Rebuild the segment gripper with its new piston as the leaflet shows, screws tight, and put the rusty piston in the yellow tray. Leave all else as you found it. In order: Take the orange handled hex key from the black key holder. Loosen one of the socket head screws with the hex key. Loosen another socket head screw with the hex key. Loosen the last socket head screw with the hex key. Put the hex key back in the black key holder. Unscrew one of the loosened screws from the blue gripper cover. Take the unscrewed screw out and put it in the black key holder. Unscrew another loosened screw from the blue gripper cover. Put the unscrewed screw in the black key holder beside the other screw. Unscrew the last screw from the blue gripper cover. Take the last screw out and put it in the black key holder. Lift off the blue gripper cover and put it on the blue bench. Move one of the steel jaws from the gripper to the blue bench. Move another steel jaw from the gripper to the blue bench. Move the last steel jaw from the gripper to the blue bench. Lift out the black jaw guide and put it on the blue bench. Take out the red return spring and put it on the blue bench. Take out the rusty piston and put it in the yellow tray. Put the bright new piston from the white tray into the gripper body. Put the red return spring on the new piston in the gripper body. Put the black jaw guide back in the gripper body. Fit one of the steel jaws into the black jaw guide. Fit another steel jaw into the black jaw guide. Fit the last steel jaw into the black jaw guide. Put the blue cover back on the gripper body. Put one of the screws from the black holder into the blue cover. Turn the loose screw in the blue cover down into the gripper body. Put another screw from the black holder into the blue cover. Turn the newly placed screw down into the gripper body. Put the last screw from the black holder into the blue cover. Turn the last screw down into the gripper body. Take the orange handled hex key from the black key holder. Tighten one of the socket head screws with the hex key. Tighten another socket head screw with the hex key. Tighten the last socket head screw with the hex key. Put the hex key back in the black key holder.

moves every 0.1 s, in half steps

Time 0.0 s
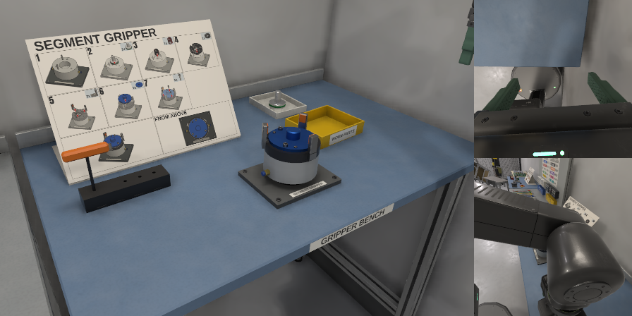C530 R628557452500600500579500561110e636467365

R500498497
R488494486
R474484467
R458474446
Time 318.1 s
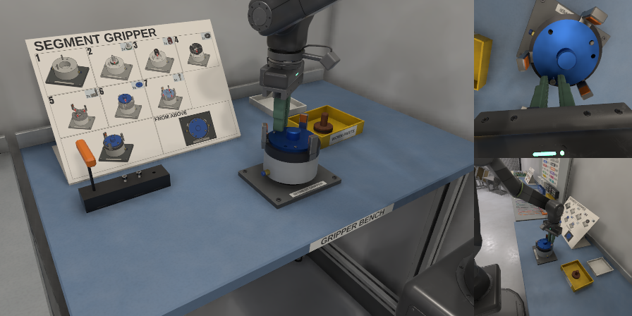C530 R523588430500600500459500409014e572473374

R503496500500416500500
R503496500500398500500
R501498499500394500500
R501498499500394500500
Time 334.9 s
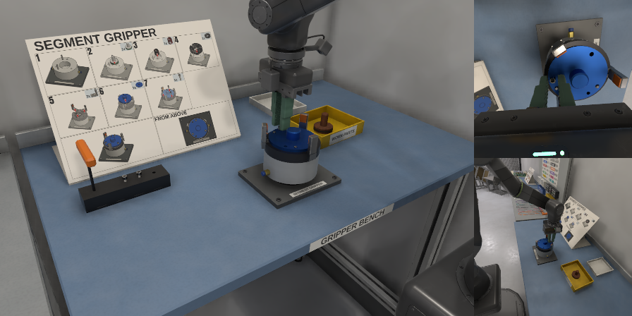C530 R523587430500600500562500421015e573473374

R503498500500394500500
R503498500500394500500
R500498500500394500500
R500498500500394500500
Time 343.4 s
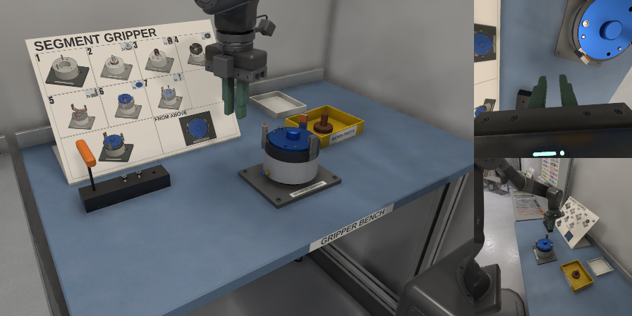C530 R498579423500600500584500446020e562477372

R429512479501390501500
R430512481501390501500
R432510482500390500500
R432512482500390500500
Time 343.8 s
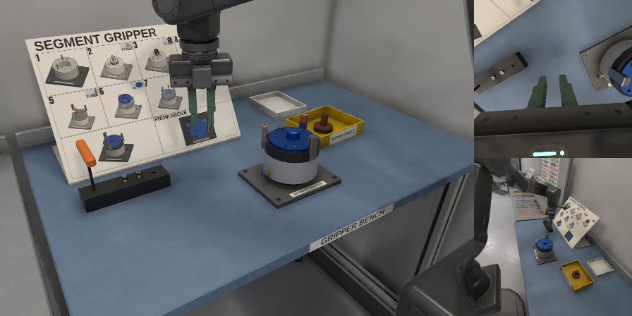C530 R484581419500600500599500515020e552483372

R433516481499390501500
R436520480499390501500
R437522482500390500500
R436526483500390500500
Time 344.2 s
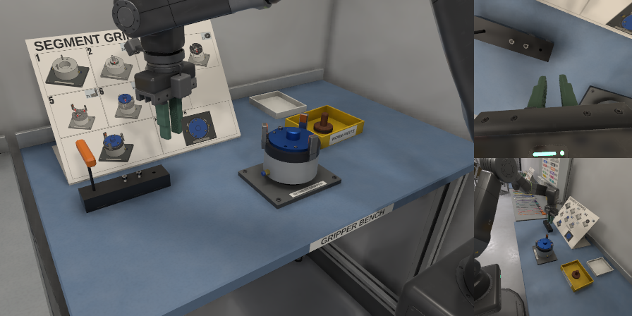C530 R467586415501600500547500588020e541490372

R436532483500390503500
R442538486500392503500
R452540487500396500500
R466542490500416500500
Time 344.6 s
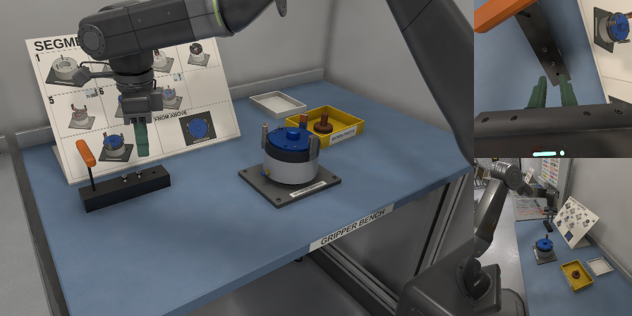C530 R456593412500600500479500598020e530500372

R484540493501448501500
R497528497500474503500
R501514499
R503502500500498500500
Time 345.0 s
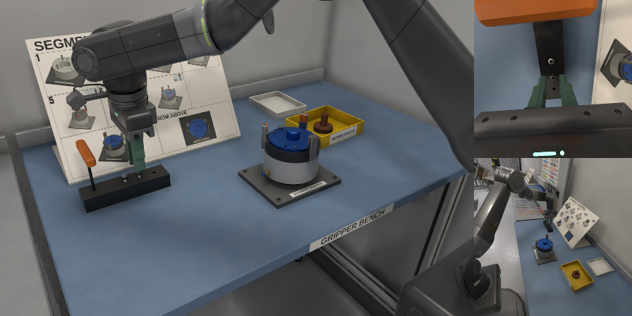C530 R452601411500600500446500584020e527504372

hold
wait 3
R503496500
hold
hold
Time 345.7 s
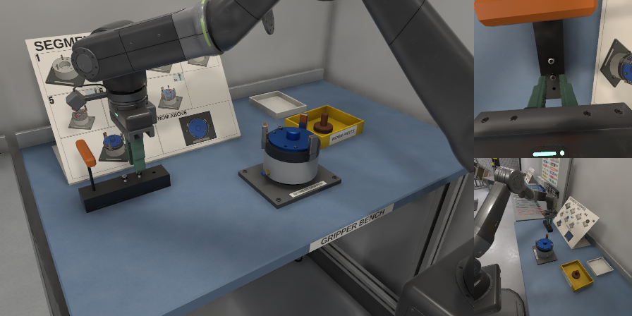C530 R452601411500600500446500584020e527504372

hold
R504512501
R506524503
R504522501
R503510500
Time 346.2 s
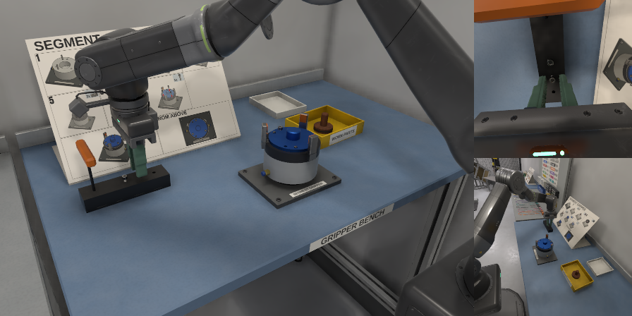C530 R452604411500600500446500584020e526505373

hold
hold
hold
R503498500500500500480
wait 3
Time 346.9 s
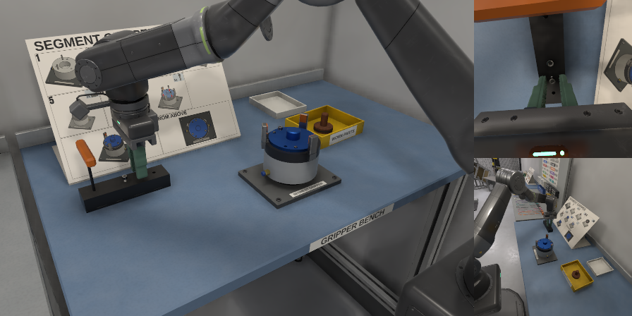C530 R452605411500600500446500584020e526505373

hold
hold
R504486498
R504466498
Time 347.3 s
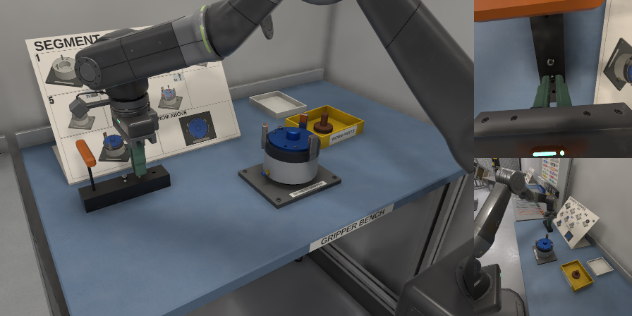C530 R453603411500600500446500584008e526505373

R504450498
R503450497
R501464499
hold
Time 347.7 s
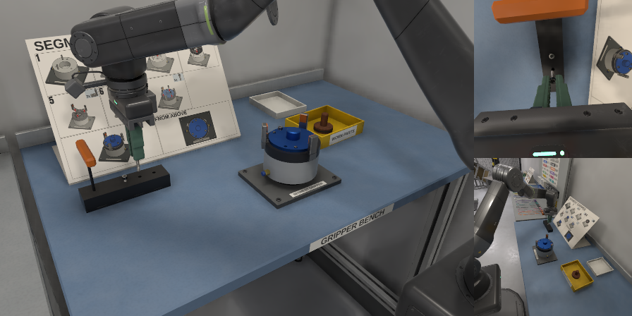C530 R453595411500600500446500584008e529501372

R503494500
hold
hold
R514482500500488500500
R530464498500474500500
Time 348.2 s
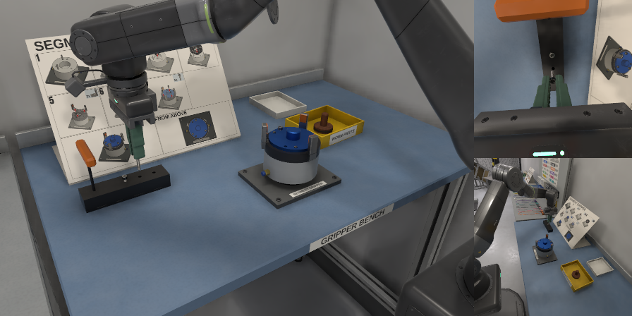C530 R453594411500600500444500583008e530500372

R557450498500460503500
R578448499500450500500
R593452500500444500500
R596460500500442500500
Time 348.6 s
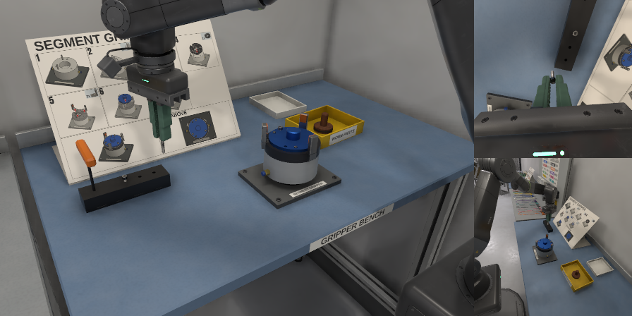C530 R468583411499600500419499558008e543488370

R600464502500442500500
R602466503501442499500
R603470501500442497500
R603474501500442497500
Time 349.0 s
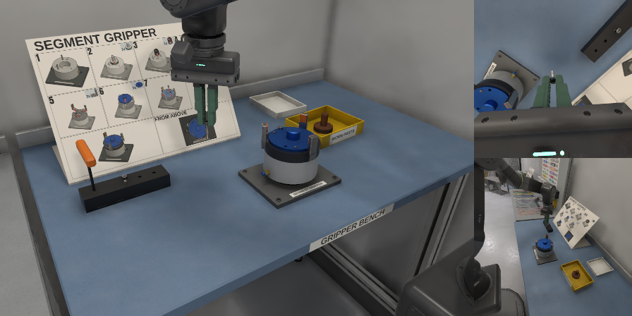C530 R490577412500600500402500518008e560477367

R603480499500442500500
R603484496500442500500
R602488497500442500500
R598496502501444499500
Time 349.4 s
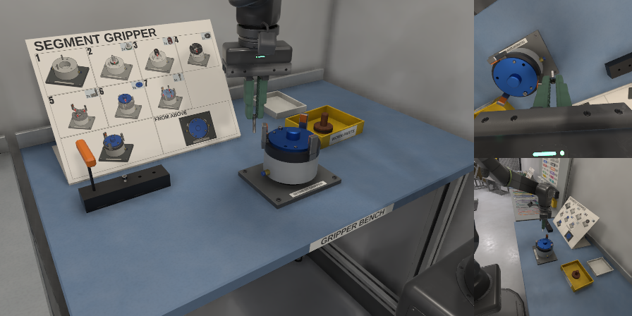C530 R511573412499600500403499475008e577469364

R582510501501452499500
R559522501499462499500
R533528501499478499500
R511526503500490500500
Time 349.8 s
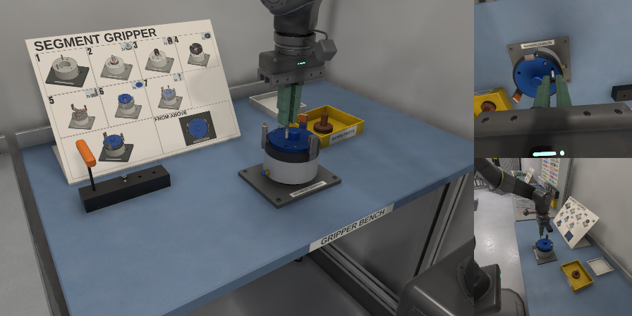C530 R524576412500600499413499450008e583468362

R503516500
hold
R501500499
hold
hold
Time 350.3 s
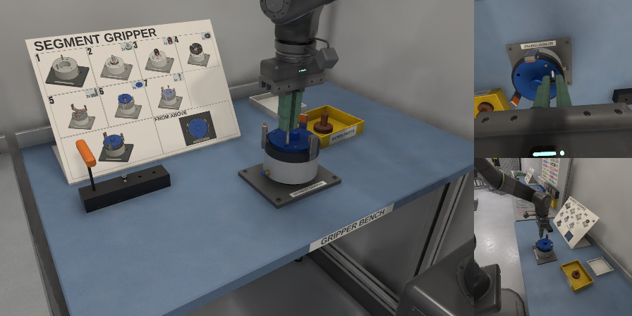C530 R525579412500600500415500448008e582468363

hold
R500500500
hold
hold
R501500499
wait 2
R497500500
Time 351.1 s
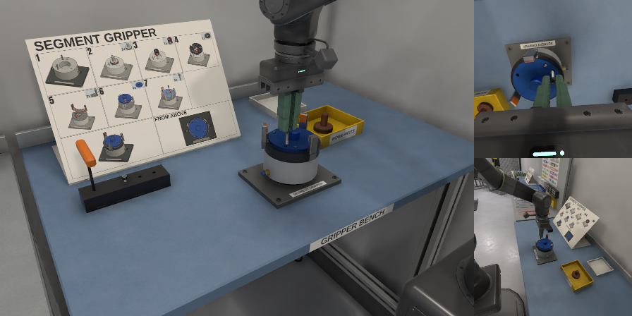C530 R524580412500600500415500448008e582468363

hold
R497504500
R500506500500494500500
R501510499500462500500
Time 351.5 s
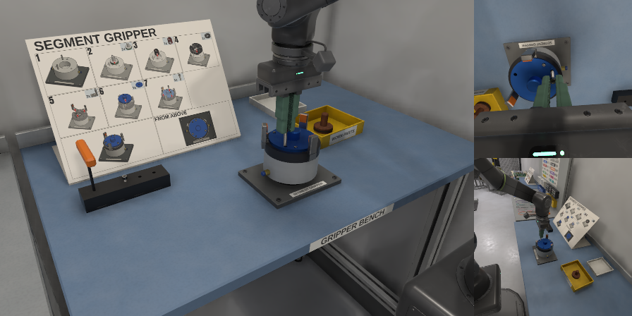C530 R524581412500600500417500444008e581468363

R501510499500432500500
R501506499500448500500
hold
hold
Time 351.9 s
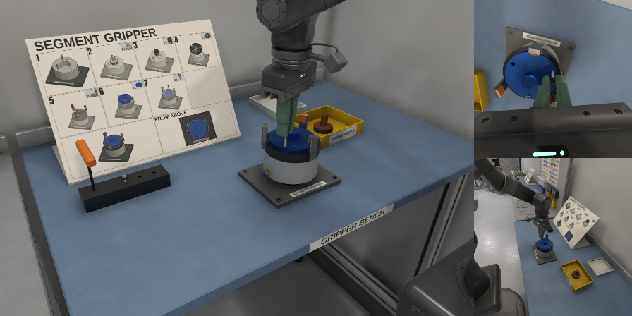C530 R524582412500600500437500422008e580469364

R503498500501500501500
hold
R501498499500500500500
hold
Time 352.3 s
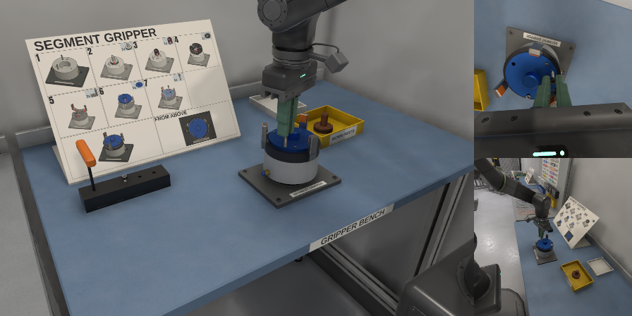C530 R524582412500600500437500422008e580468364

hold
R503512500
R504522498
R503526500
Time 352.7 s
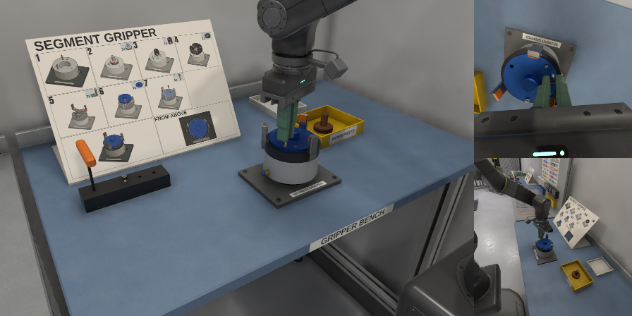C530 R524585412500600500437500422008e579469364

R503520500500506500500
R503512500500544500500
R501502499500584500500
R501500499500602500500
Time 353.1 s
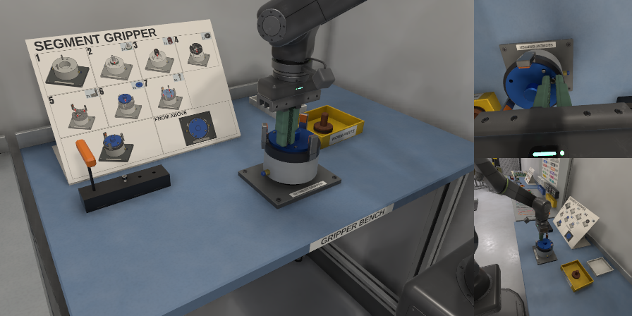C530 R524587412500600500416500445008e577470365

R501500499500604500500
R501500499500606500500
R501500499500606500500
R501500499500606500500
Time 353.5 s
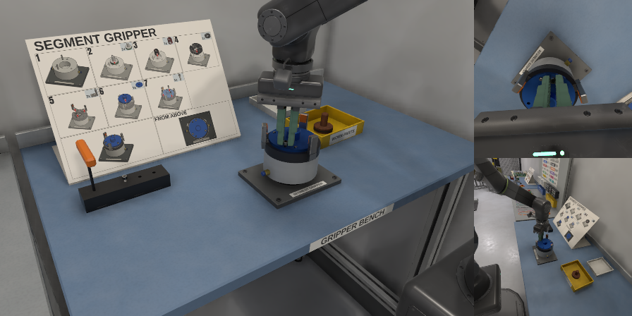C530 R524587412500600500405500530008e577470365

R501502499500606500500
R501502499500606500500
R501502499500606500500
R501502499500606500500
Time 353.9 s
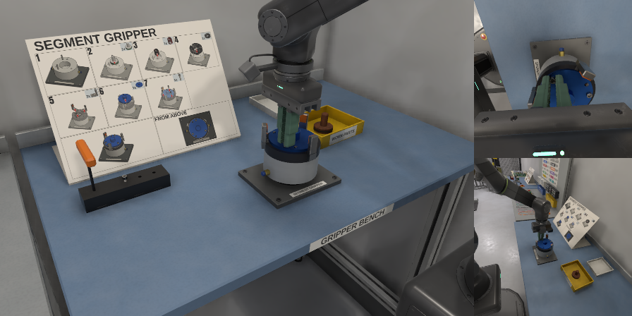C530 R524587412500600500454500589008e578469365

R500502500500606500500
R500502500500606500500
R500502500500606500500
R500502500501606501500
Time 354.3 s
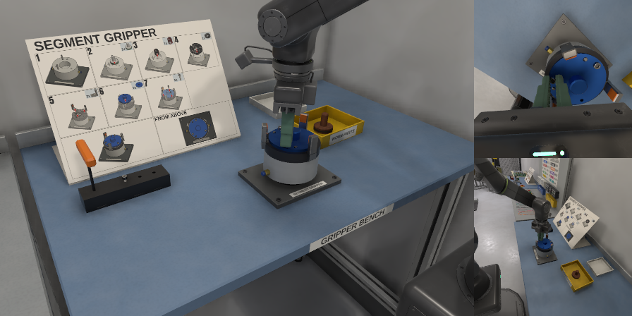C530 R524587412500600500521500598008e577470365

R500502500501606501500
R500502500499606501500
R500502500499606501500
R500502500500606500500
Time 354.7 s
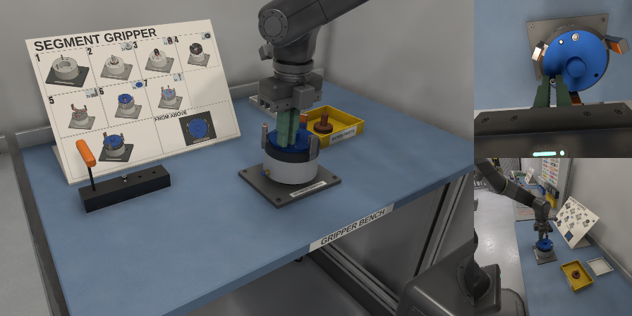C530 R524588412500600500589500545008e578469365

R501502501500604500500
R501502501500604500500
R501502501500606500500
R501502501500606500500
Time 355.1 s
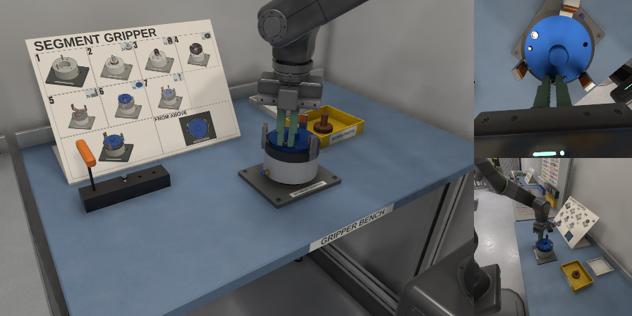C530 R524588412500600500595500469008e578469365

R501502501500606500500
R501502501500606500500
R501502501500606500500
R501502501500606500500
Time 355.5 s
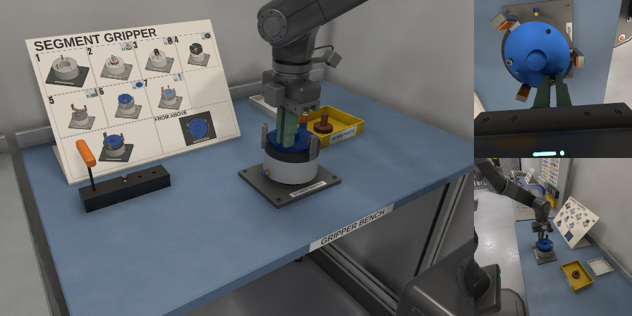C530 R524588412500600500545500411008e577470365

R501502501500606500500
R501502501500606500500
R500502500500600500500
R501502499500562500500
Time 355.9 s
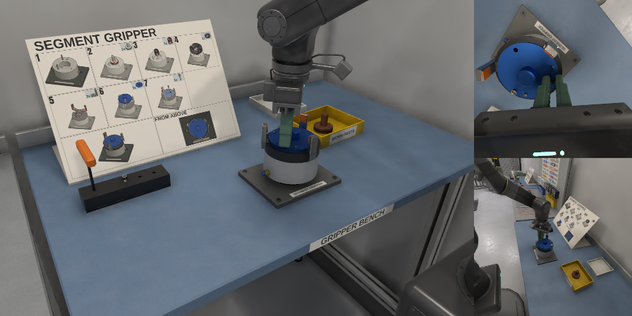C530 R524588412500600500473500404008e577470365

R501500499500522500500
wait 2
R501502499500500500515
R501502499500500500507
hold
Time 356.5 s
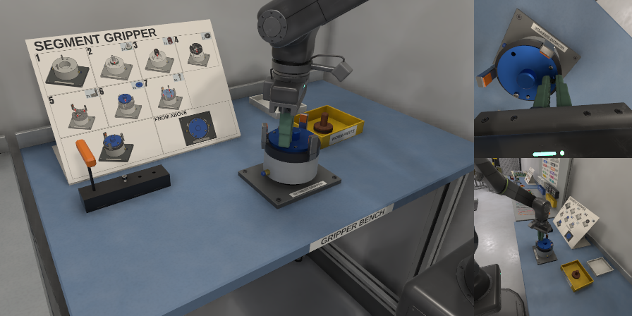C530 R524588412500600500470500405008e577470365

hold
R500500500500492500500
R501496501500456500500
R504494501500416500500
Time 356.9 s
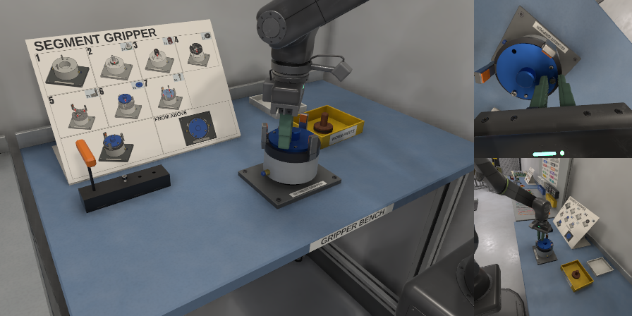C530 R524588412500600500476500403015e577470365

R503496500500398500500
R503498500500396500500
R501500499500394500500
R501500499500394500500
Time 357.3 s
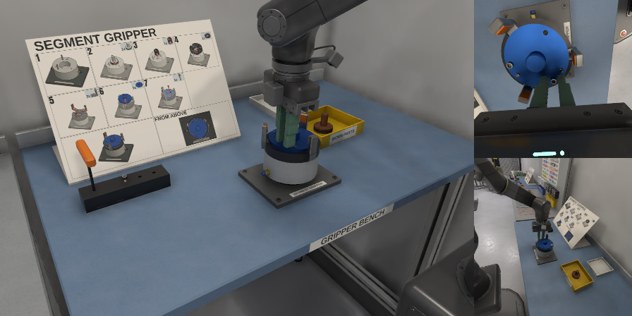C530 R524587412500600500556500417015e577470365

R501500499500394500500
R503498500500394500500
R503498500500394500500
R503498500500394500500
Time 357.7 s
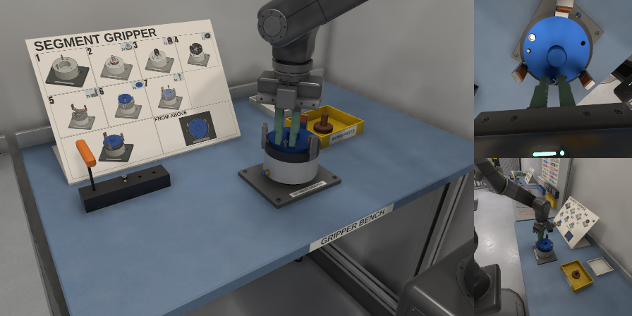C530 R524587412500600500598500482015e578469365

R501500499500394500500
R501500499500394500500
R500500500500394500500
R500498500500394500500
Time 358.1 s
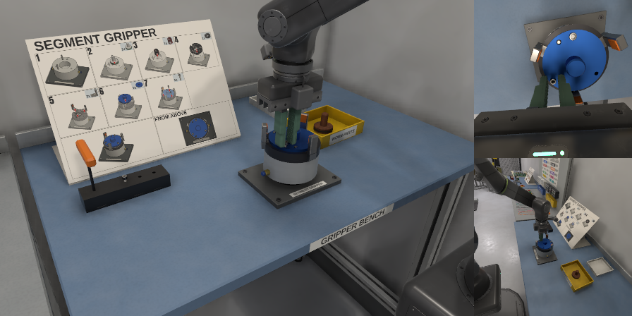C530 R524588412500600500587500549015e578469365

R501498499500394500500
R503498500500394500500
R503500500500394500500
R501500499500394500500
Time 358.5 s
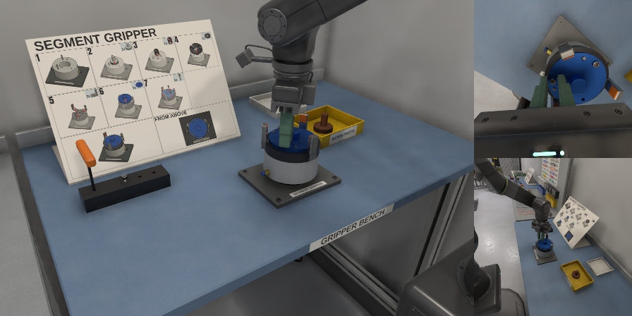C530 R524587412500600500527500596015e578469365

R501500499500394500500
R501498499500394500500
R503498500500394500500
R501500501501394501500
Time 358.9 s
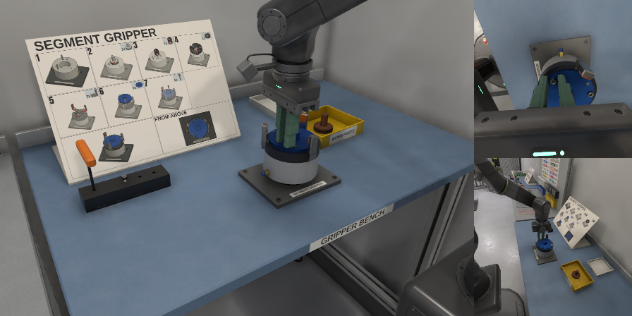C530 R524587412500600500442500582015e578469365

R501500501501394501500
R501500499500394500500
R501498499500396500500
R501500499500396500500
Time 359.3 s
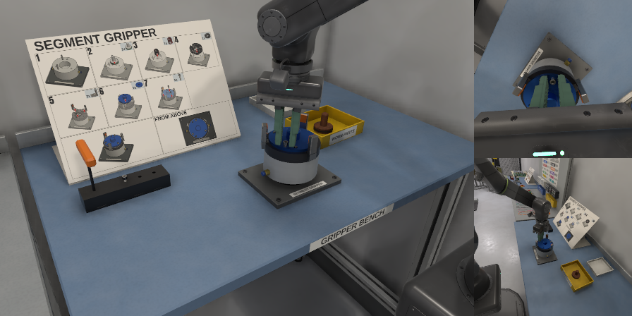C530 R524588412500600500401500517015e577470365

R503500500500394500500
R503502500500394500500
R501500501500394500500
R500500500500400500500
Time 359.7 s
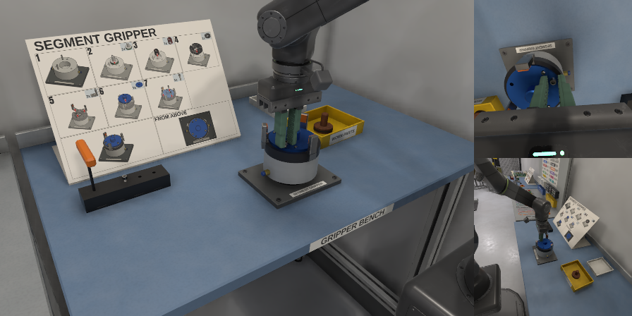C530 R524588412500600500413500450015e577470365

R501498499501438501500
R501498499501478501500
hold
R501500501
